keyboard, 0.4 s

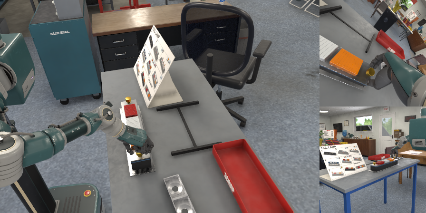R -118 737 670, 0 100 -1, 99 0 15, 38, tips 15 20 124, 24 73 126, 7 73 125, -10 41 66, -21 39 60. Base. Camera 828, -3 62 79, 100 5 0

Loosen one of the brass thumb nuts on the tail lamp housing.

> d1 w1 i1 e47
